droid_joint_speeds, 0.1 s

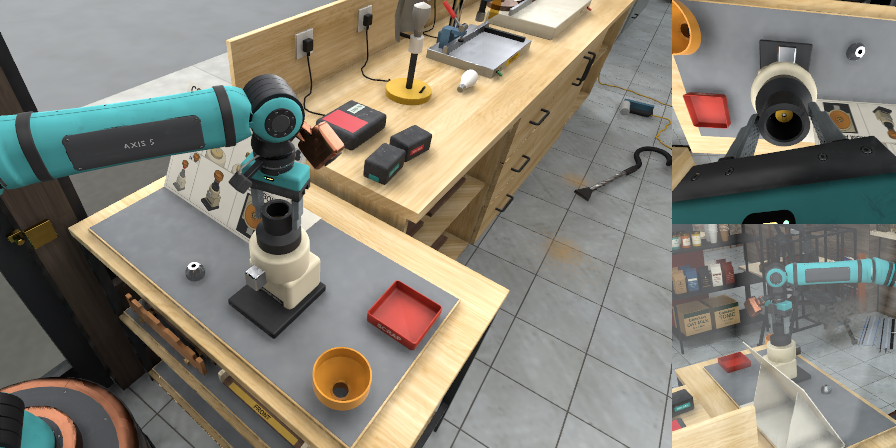R joints 41 6 83 0 91 -47, 562 -432 249, 0 1 -100, -10 99 1, 66. Camera 60 -781 807, 66 30 -69, 45 -89 4

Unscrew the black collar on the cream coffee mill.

[0.01, -0.01, 0.00, 0.01, 0.00, 1.94, 0.40]
